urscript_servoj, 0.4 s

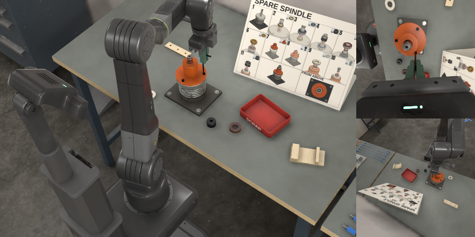R joints -20 19 86 0 75 101, 487 82 200, 0 0 -100, 99 15 0, 4. Torso joints 421. Base. Camera -405 -671 1349, 43 45 -78, 64 -77 -9
servoj([-0.3417, 0.3342, 1.4953, -0.0040, 1.3135, 1.7602])
rq_move(245)
set_torso([0.421])
set_base([0.000, 0.000, 0.0000])

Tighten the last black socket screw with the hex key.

servoj([-0.3429, 0.3342, 1.4959, -0.0045, 1.3135, 1.7146])
rq_move(255)
set_base([0.000, 0.000, 0.0003])
